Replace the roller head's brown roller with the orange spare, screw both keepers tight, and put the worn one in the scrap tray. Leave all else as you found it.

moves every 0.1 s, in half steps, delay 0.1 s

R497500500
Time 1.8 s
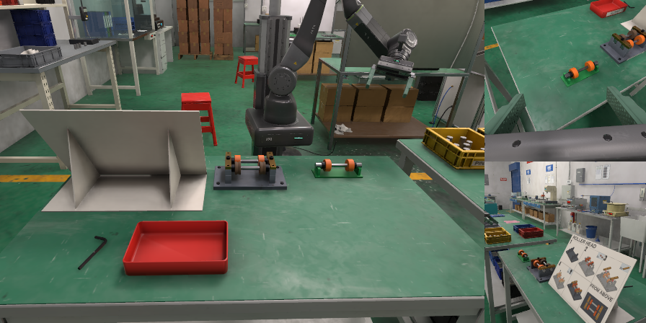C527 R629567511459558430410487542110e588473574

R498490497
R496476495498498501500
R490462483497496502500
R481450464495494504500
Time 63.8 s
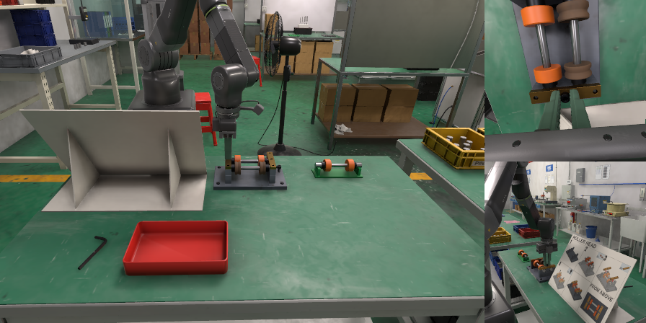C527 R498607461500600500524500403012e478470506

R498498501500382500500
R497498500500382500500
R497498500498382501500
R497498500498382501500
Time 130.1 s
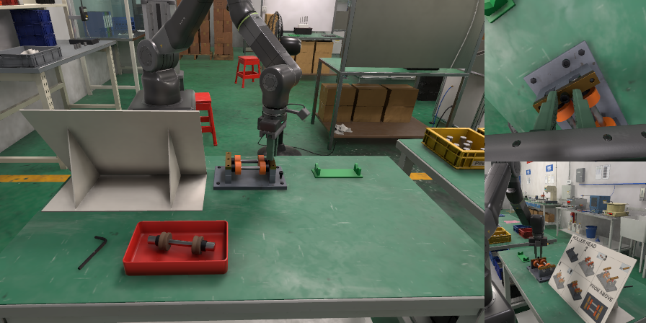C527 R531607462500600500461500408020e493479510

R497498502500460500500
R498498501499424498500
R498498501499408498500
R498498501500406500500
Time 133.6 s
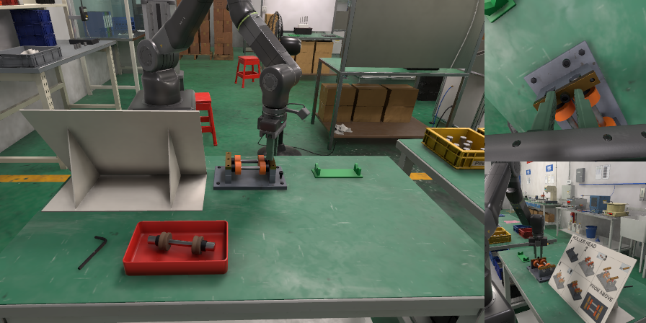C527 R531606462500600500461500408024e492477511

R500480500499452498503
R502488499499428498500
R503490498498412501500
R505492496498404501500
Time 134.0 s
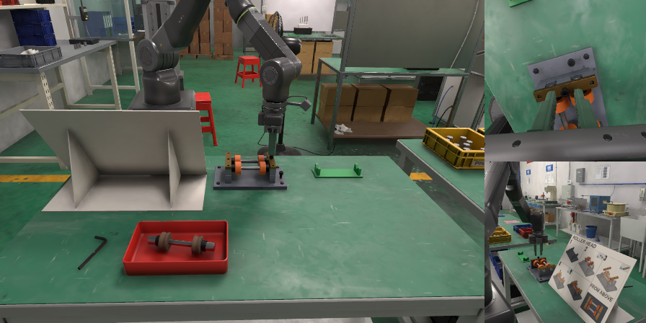C527 R531603462500600500501500400024e491476512

R506494498500400500503
R505494496500400500495
R505496496500400500500
R505496496500400500500
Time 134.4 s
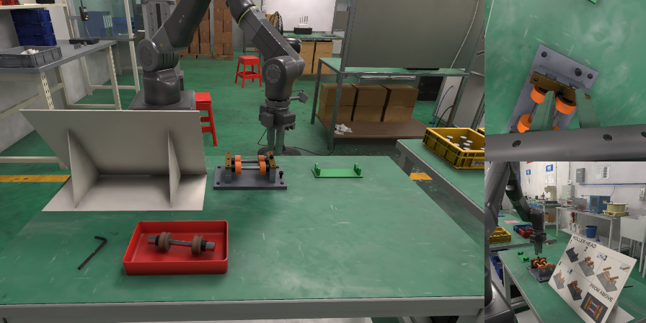C527 R533602461500600500570500428027e491477511

R505496496499400498505
R505496496499400498500
R506496498498400501500
R506498498498400501500
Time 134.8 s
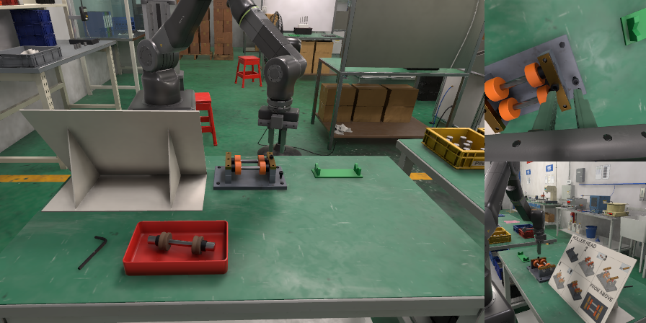C527 R535601460501600500600499496022e492477511

R506498498498398501500
R505498496500400500500
R506498495500400500500
R506498495500400500500
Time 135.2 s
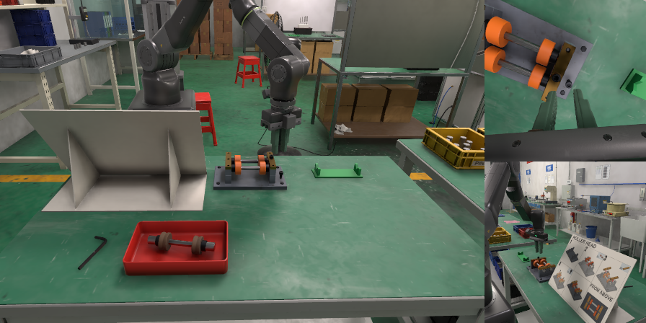C527 R536601459501600500575500567022e493478511

R506500498498400501500
R503500498498404501500
R503500498500414500500
R502502499500432500500
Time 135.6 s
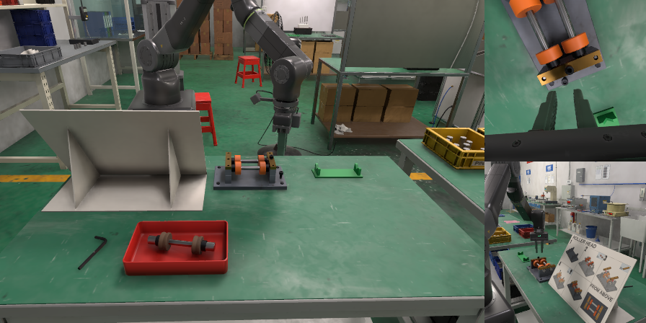C527 R538601458500600500510500599022e494480510

R500502500500452500500
R500500500500472500500
R500498500500488500500
hold
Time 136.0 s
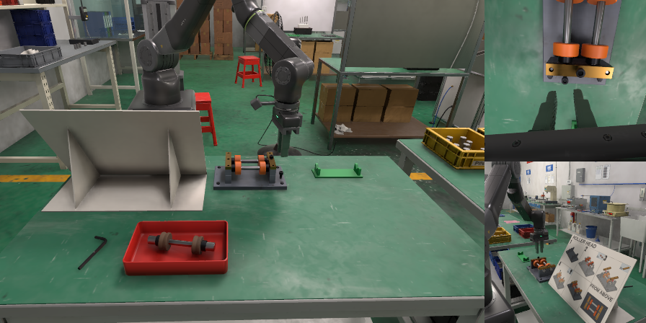C527 R538602458500600500479500598022e494480510

hold
hold
R497512502
R497530502
R498546501
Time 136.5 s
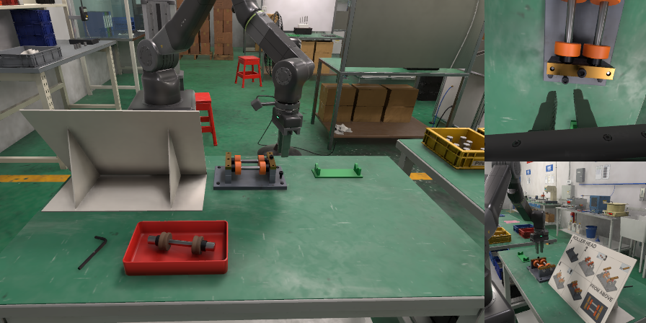C527 R538604458500600500478500598022e495482509

R498554501
R498548501
R498536501
R498526501
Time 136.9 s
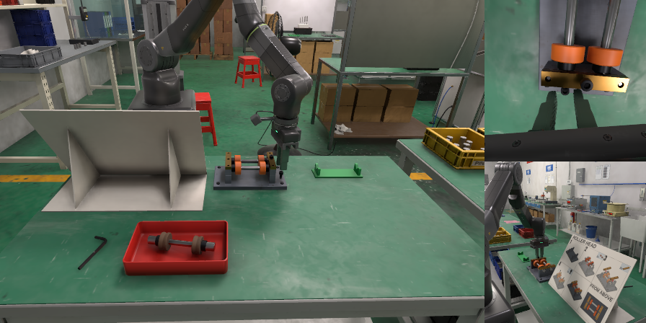C527 R539615458500600500478500598022e499489506

R498518501
R498508501
R497502502
hold
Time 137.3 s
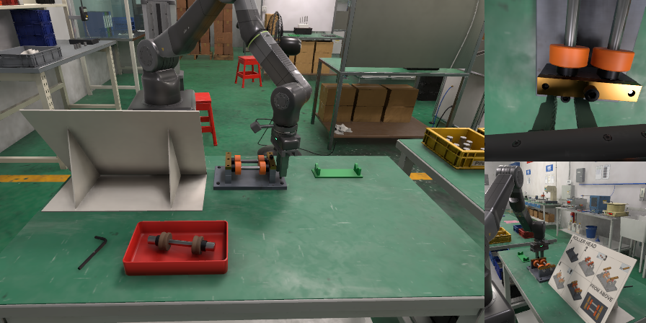C527 R539619458500600500478500598022e500490506

R498498501499500498478
hold
hold
hold
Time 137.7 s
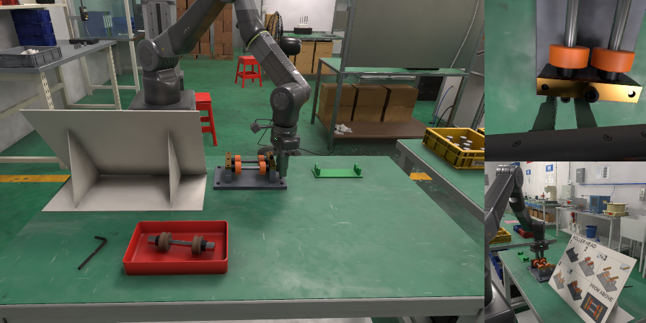C527 R539619458500600500478500598022e500490506

hold
hold
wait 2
R497484502
R497468502
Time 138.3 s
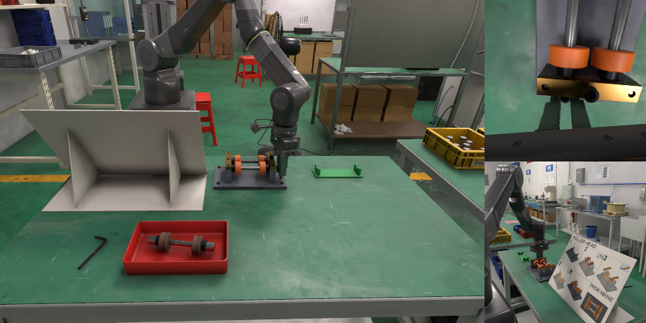C527 R539619458500600500478500598012e500489506

R498450501
R498438501
R494438502
R488446504
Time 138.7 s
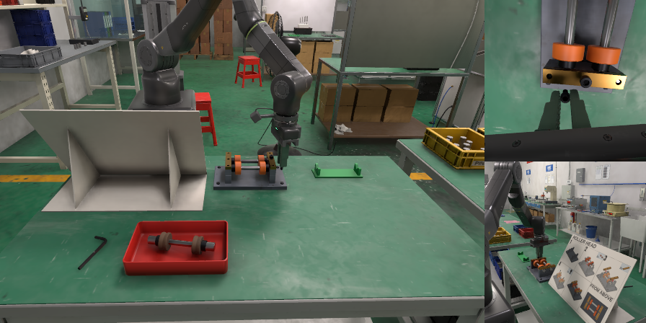C527 R539607458501600500478501598012e495482509

R466458505
R442468505
R414476508
R395482513501498502500
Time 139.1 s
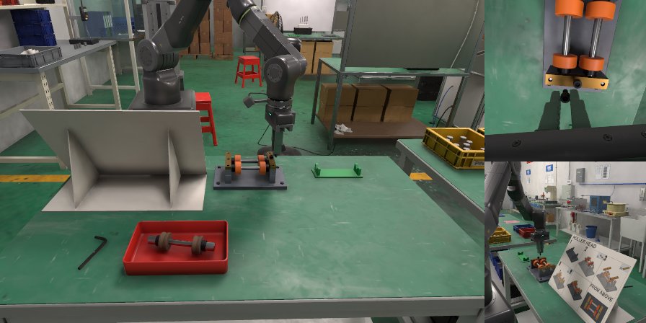C527 R529599458501600500478500598012e487473511

R388492513
R391502511
R406510510500498500500
R426516507
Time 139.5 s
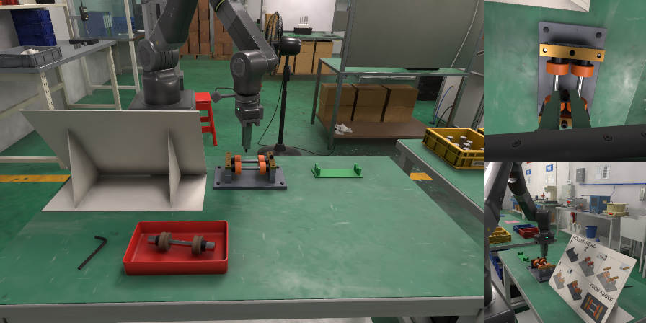C527 R506599460501600500477500597012e476466510

R456522505
R481520504
R494512502
hold
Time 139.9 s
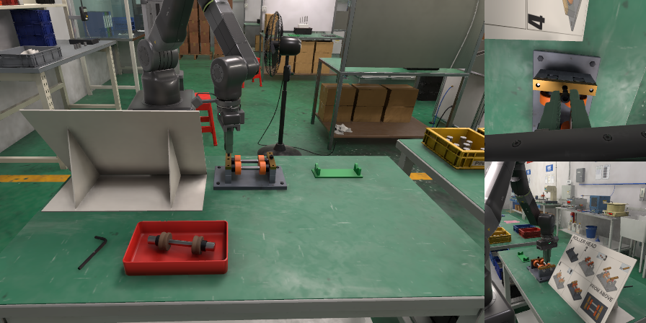C527 R498603461500600500476500597012e476467508

hold
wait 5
R500506503
R500514503
R498516501
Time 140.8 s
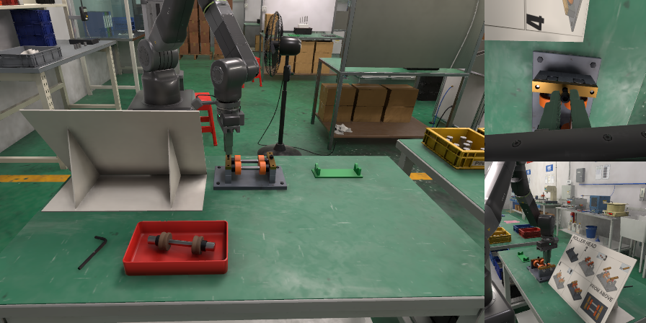C527 R498604461500600500476500597012e477468507

R498514501
R498508501
R498502501
hold
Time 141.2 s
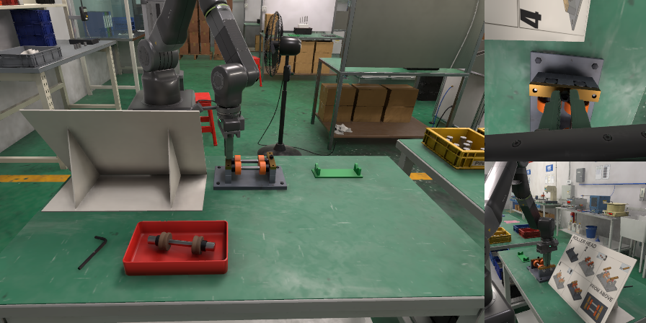C527 R498607461500600500476500597012e477470506

hold
R498500501500544500500
R498500501500588500500
R498500501500602500500
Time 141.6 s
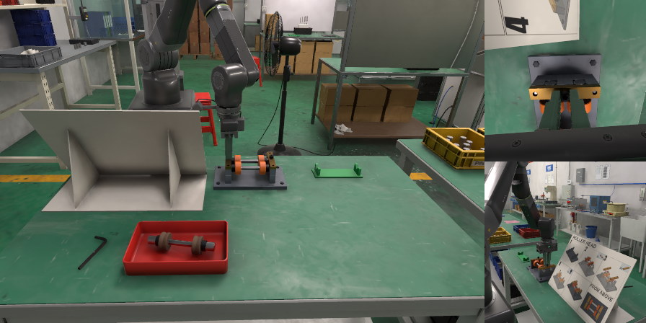C527 R498607461500600500509500600012e478470506

R497500502500604500500
R497500502500604500500
R497500502500604500500
R498500504500604500500
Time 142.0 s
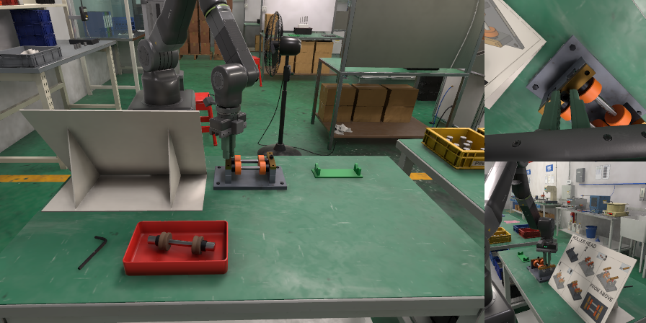C527 R498607461500600500577500564012e478470506

R498500504502604499500
R498500504502604499500
R498500504502606499500
R500500503502604499500
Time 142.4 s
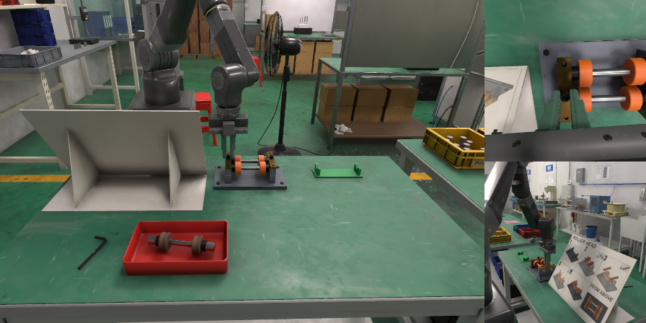C527 R498607461500600500599500489012e477470506

R501500504502604499500
R501500504500604500500
R501500504500604500500
R502500503500604497500
